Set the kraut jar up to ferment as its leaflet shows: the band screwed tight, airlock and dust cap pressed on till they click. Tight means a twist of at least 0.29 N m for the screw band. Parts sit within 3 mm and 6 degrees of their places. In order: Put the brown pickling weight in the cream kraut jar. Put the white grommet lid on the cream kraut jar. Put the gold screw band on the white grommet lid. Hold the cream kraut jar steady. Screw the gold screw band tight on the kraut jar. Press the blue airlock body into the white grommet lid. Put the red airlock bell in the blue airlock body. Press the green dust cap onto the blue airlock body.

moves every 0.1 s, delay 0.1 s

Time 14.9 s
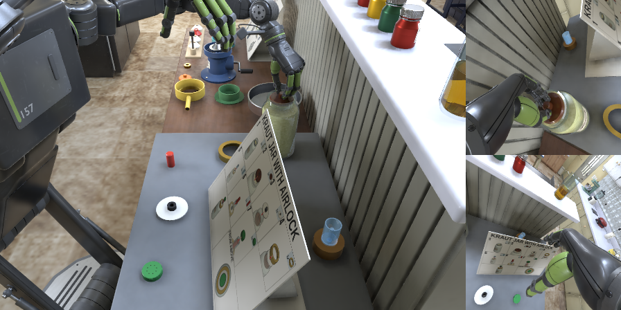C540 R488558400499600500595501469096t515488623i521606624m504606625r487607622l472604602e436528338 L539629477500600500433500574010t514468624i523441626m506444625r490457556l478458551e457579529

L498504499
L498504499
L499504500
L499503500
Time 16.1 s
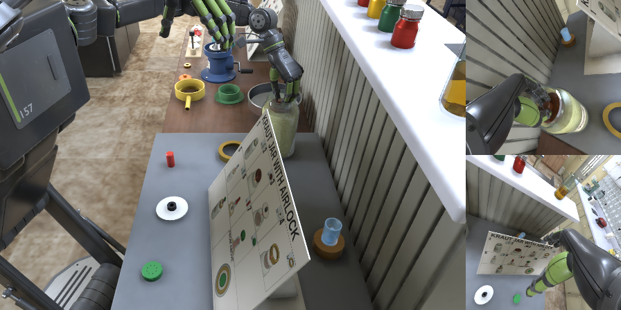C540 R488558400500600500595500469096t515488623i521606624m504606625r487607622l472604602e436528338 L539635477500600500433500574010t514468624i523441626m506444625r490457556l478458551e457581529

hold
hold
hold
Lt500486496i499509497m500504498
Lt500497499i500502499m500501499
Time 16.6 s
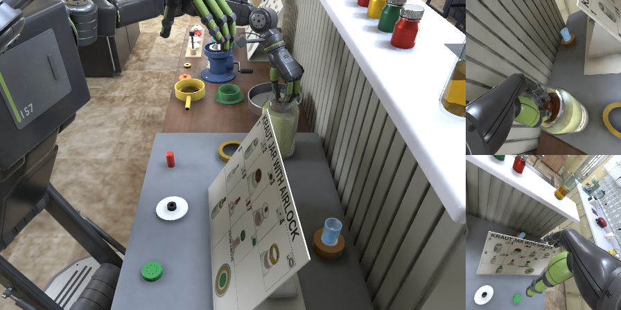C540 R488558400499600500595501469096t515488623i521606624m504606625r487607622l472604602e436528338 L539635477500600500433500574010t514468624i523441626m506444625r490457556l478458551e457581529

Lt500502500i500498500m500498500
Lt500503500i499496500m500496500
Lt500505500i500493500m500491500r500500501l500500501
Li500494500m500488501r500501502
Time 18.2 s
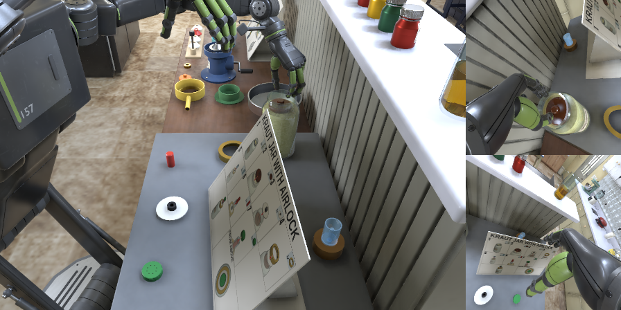C540 R489558400499600500595501469096t515488623i521606624m504606625r487607622l472604602e436528338 L539625476500600500433500574037t515478624i524428626m507423626r490460566l479461560e457579529

Lm500504500
hold
hold
L489496498500502500500t500501500
L477494496500505500500m500499500
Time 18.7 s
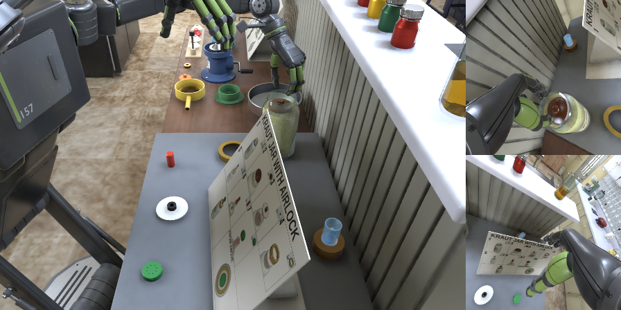C540 R488558400500600500595500469096t515488623i521606624m504606625r487607622l472604602e436528338 L539625477500600500433500574036t515478624i524428626m507427625r490460566l479461560e457579529

L466493494500507500500
L459493490500508500500t500501500i500499500
L458496487500509500500
L460500485500509500500
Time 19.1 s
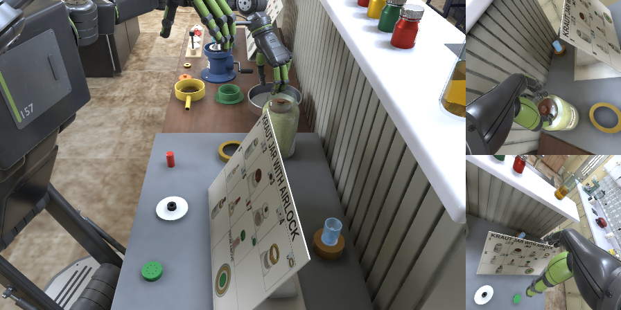C540 R488558400499600500595501469096t515488623i521606624m504606625r487607622l472604602e436528338 L527622474500600500440500580037t515479624i524427626m507427625r490460566l479461560e450577534

L462505482500508501500
L463509479500508501500t500501500i500499500m500499500
L463513477500508501500
L463515475500508500500
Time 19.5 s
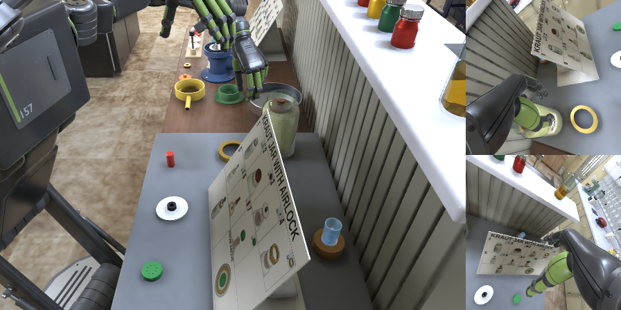C540 R488558400499600500595501469096t515488623i521606624m504606625r487607622l472604602e436528338 L510625467500600500451500587038t515480624i524426626m507426625r490460566l479461560e443576538

L464516473500508500500
L466517472500508500500
L468517471500508500500
L470517470499508500500t500501500i500499500m500499500
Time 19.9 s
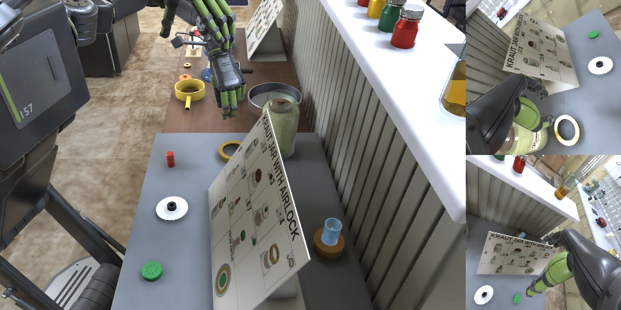C540 R488558400499600500595501469096t515488623i521606624m504606625r487607622l472604602e436528338 L496632456500600501461500592040t515480624i524426626m507426625r490460566l479461560e442577538

L472516470499507501500
L473516470500506501500
L473517468500506500500e521510487
L473517465500505499500t501501500i500499500
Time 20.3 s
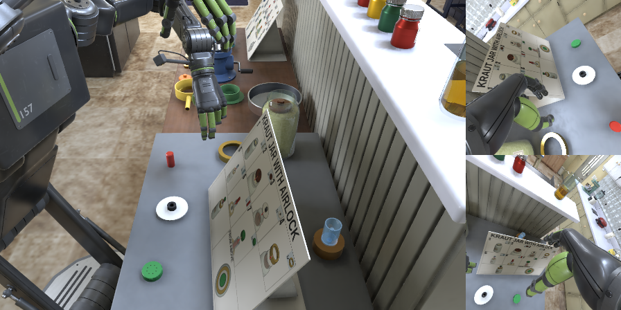C540 R488558400499600500595501469096t515488623i521606624m504606625r487607622l472604602e436528338 L483640444500600500472500596041t514481624i524425626m507425626r490460566l479461560e448580535

L473517463500505499500
L473518462500505500500t500501500m500499500
L476519464500505500500
L480520467500505500500t500501500
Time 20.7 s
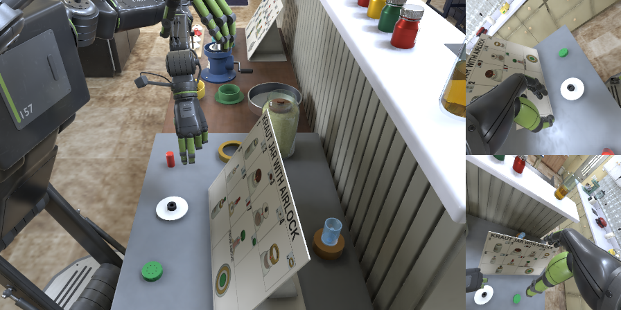C540 R488558400499600500595500469096t515488623i521606624m504606625r487607622l472604602e436528338 L472648429500600500479500598042t515482624i524424626m507424626r490460566l479461560e459588526

L483523471500505500500
L486525474500505500500t500501500i500499500m499499500
L490525480
L494524486t500501500m500499500
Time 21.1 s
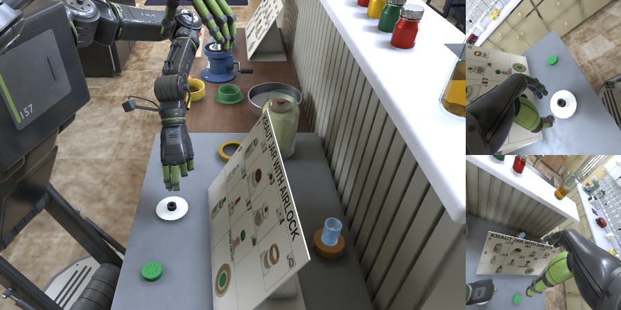C540 R488558400499600500595501469096t515488623i521606624m504606625r487607622l472604602e436528339 L465658416500600501487499599044t515483624i524424626m507424626r490460566l479461560e467599514

L496520491
L497514495
L498506498
L499501499
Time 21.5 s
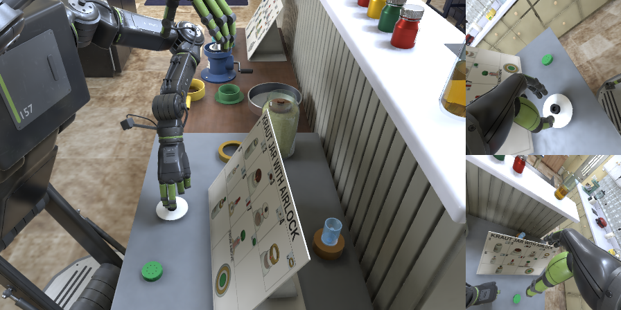C540 R488558400499600500595501469096t515488623i521606624m504606625r487607622l472604602e436528339 L464667412500600501487499599045t515483624i524423626m506423626r490460566l479461560e468605510

hold
hold
L499502499t500499501i500501500m500501500
L498506500t500499500
L497510501499501500500t500494499i500504499m500503499r500500499l500500499
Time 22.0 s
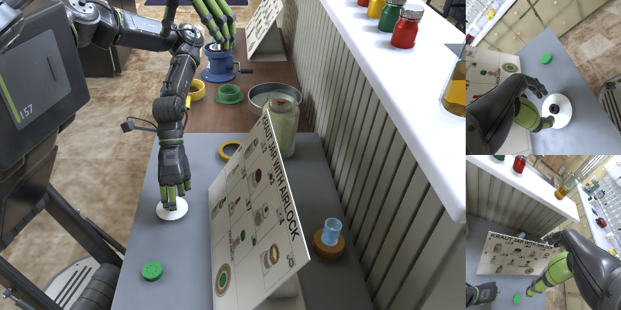C540 R488558400500600500595500469096t515488623i521606624m504606625r487607622l472604602e436528339 L464668411500600501487499599045t515483625i524424626m506423626r490460566l479461560e468606510

L498513501t500499500i500501500m500501500r500500501l500501500e498502500
L498513501t500496500i500502500m500502500r500499500
L498510500t500501500i500499500m499500500r500500501
L498507500t500496499i500503499m500503499r500500499l501499499
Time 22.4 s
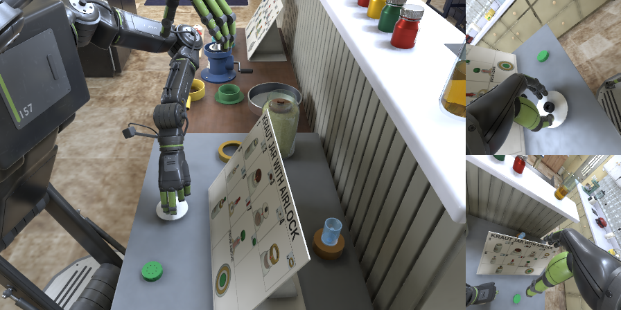C540 R488558400500600500595500469096t515488623i521606624m504606625r487607622l472604602e436528339 L463674412500600500488500599039t515479624i524426625m506425625r490460566l478461560e467607510

L498504500t500501500i500501500m500501500r501500500l501499500
hold
L499500499r500500501
Lt500496500i500505500m500505500
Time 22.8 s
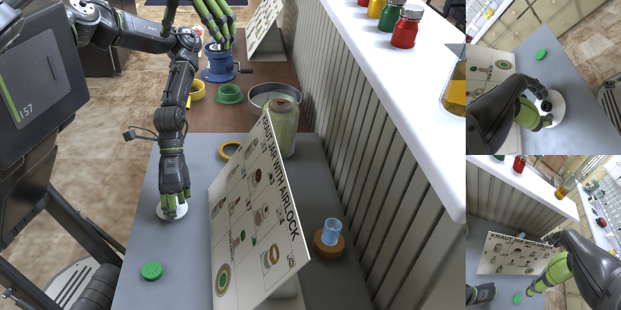C540 R488558400499600500595501469096t515488623i521606624m504606625r487607622l472604602e436528338 L463675412500600500488500599038t515480624i524427625m506426625r491460566l479461560e466608509

hold
Lt500496500i500505500m500505500
Lt500496500i500505500m500505500
Li500505500m500505500
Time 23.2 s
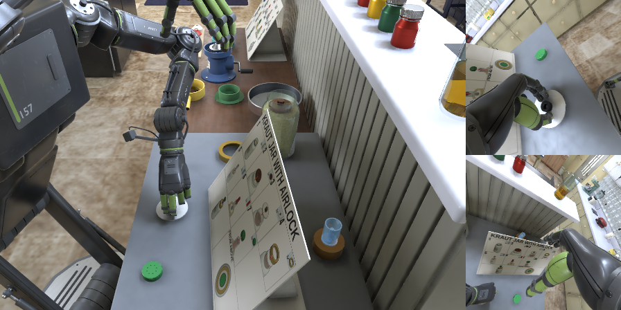C540 R488558400499600500595501469096t515488623i521606624m504606625r487607622l472604602e436528338 L463676412500600500488500599028t515475624i524433625m506432625r490460566l479461560e466608509

Lt500496500i500505500m500505500
Lt500496500i500505500m500505500
Lt500496500i500505500m500505500
Lt500501500i500505500m500501500
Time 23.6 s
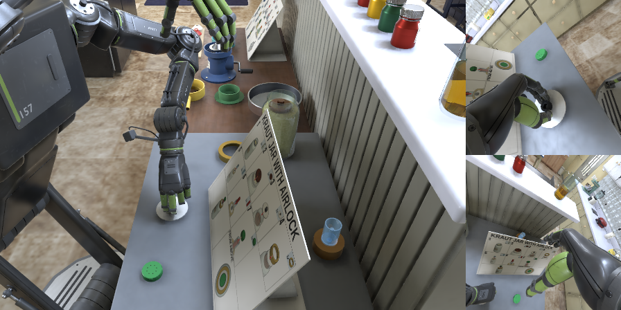C540 R488558400499600500595501469096t515488623i521606624m504606625r487607622l472604602e436528338 L463676412500600500488500599018t515472624i524439626m506438626r490460566l479461560e466608509

L499499500t500499500i500501500m500501500
Lt500492498i499502499m500503498r500500499l500500499
Lt501486496i499504498m500506497r500500497l500500497
Lt501489497m500505498
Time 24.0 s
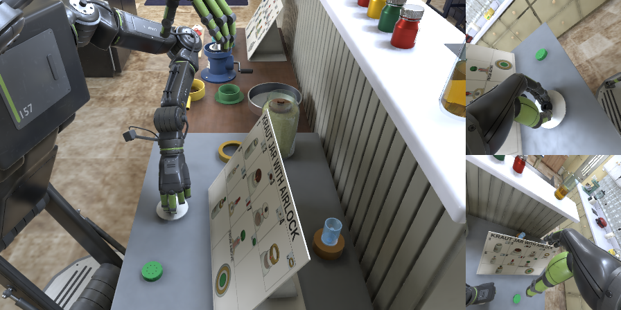C540 R488558400499600500595501469096t515488623i521606624m504606625r487607622l472604602e436528338 L463676412500600500488500599016t515471624i524441625m506439625r490460566l479460559e466608509

Lm500506498r500500497l500500497
Lt501490498r500500497
Li499505499r500500497l500500498
Lr500500497l500499498
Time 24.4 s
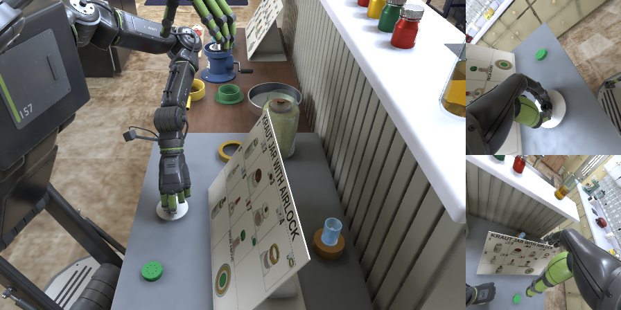C540 R488558400499600500595501469096t515488623i521606624m504606625r487607622l472604602e436528338 L463676412500600500488500599016t515471624i524441625m507439625r490460562l479460556e466608509

L499497499t501489497r500500497l500499498
L498489500t501488497i499505498l500499498
L498479501r500499498l500499498
L499471503500499499500m499507497r500499498l500499498
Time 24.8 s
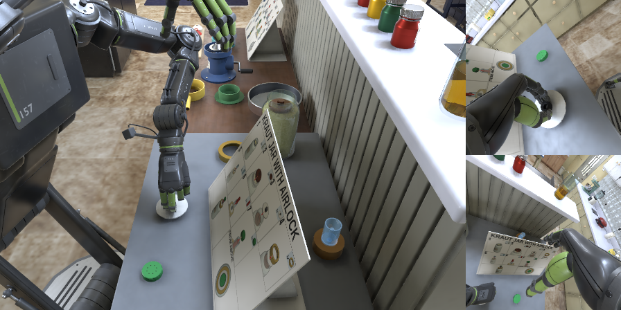C540 R488558400499600500595501469096t515488623i521606624m504606625r487607622l472604602e436528338 L463673412500600500488500599015t515470624i524441625m507439625r490460558l479459553e466608510

L501467505500498499500
L505468511500497500500
L509471517500496500500r500499499
L513475524500496500500
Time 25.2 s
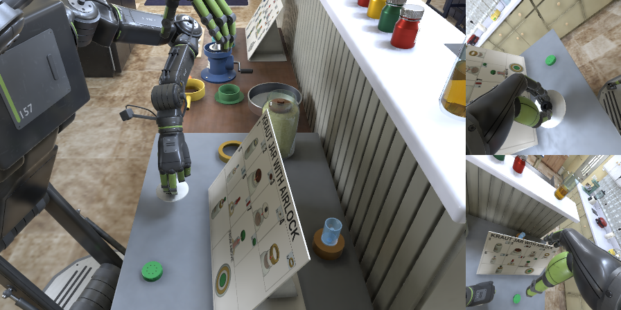C540 R488558400499600500595501469096t515488623i521606624m504606625r487607622l472604602e436528338 L465660416501600499485501599015t515470624i524441625m506439625r490459557l478458551e466601514

L515477528501496501500
L518477532501495500500r499498499
L519478534500495500500
L521479535500496500500
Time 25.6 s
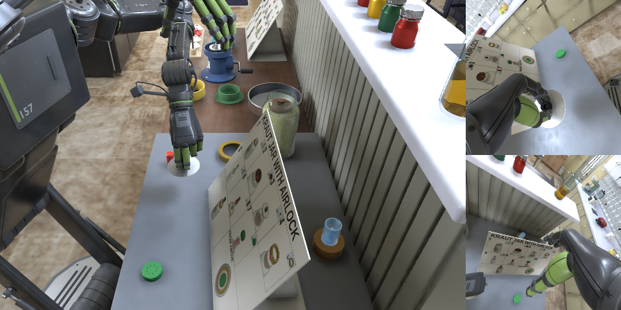C540 R488558400499600500595501469096t515488623i521606624m504606625r487607622l472604602e436528338 L472650429501600500478500597015t515470624i524441625m506439625r490457556l478458551e460590525

L522480534500496500500
L521481532500495500500
L521481530500494500500
L521480527501494500500
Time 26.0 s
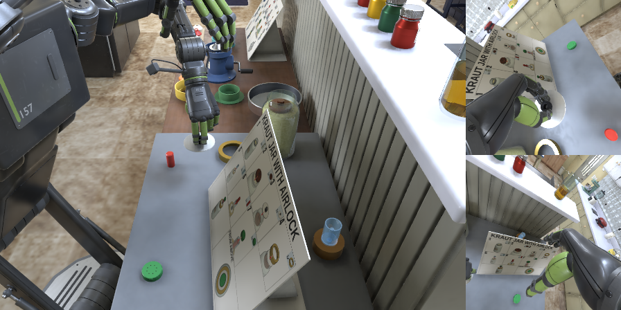C540 R488558400500600500595500469096t515488623i521606624m504606625r487607622l472604602e436528338 L482642443500600499471501596015t515470624i524441625m506439625r490457556l478458551e448581535

L522479525501493500500
L523479524501493500500t501487496
L525478524500493500500
L526477523500493500500i499506498
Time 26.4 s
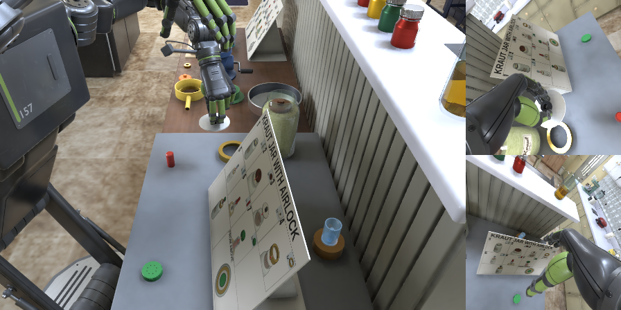C540 R488558400500600500595501469096t515488623i521606624m504606625r487607622l472604602e436528338 L492633455500600500462500592015t515470624i524441625m506439625r490457556l478458551e442577538

L527479523500493500500
L529481522500492500500t501487496
L531483521501492500500
L531486519501493500500t501486496
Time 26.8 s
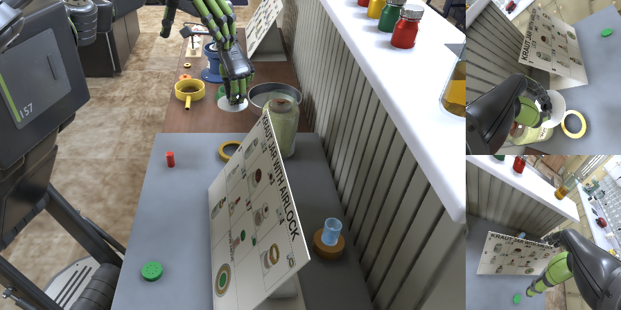C540 R488558400500600500595500469096t515488623i521606624m504606625r487607622l472604602e436528338 L505625465500600499451501587015t515470624i524441625m506439625r490457556l478458551e440575539

L531489518500493499500
L532494514500492499500
L533497511501491500500
L535498509501491500500e520502490
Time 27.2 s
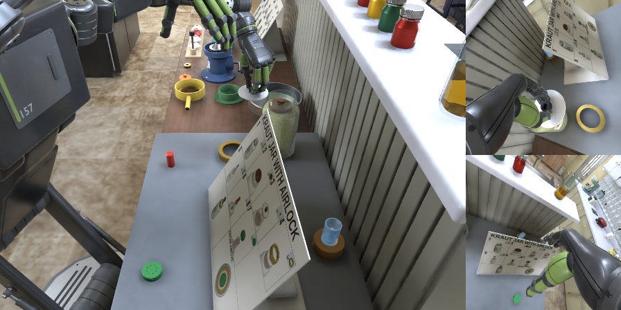C540 R488558400500600500595500469096t515488623i521606624m504606625r487607622l472604602e436528338 L519622472500600500442500581015t515470624i524441625m506439625r490457556l478458551e445576537

L537498508500491499500
L532500506500494499500
L525503505500497499500
L518504504
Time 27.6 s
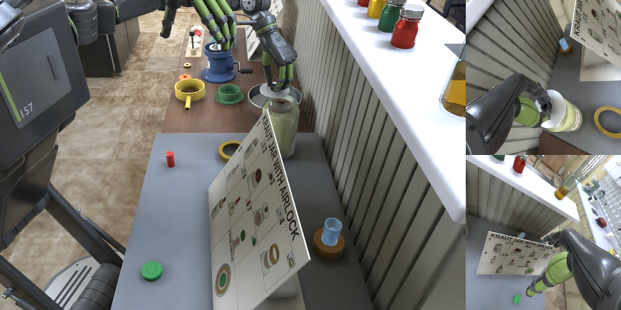C540 R489558400499600500595501469096t515488623i521606624m504606625r487607622l472604602e436528338 L534622475500600500434500575015t515470624i524441625m506439625r490457556l478458551e453578532

L512504503501499499500
L505502501
hold
hold
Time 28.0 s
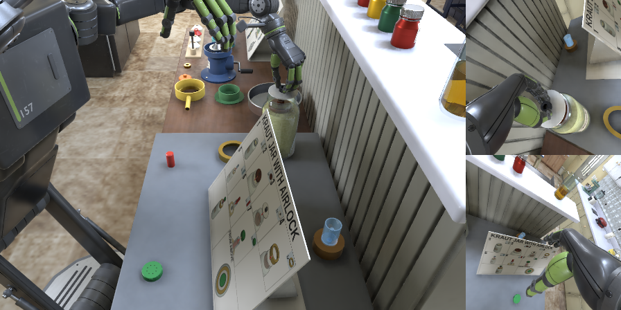C540 R488558400500600500595500469096t515488623i521606624m504606625r487607622l472604602e436528338 L539624476500600500433500574015t515470624i524441625m506439625r490457556l478458551e457579529

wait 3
L498500500
L497501500
L497502499
L498502499
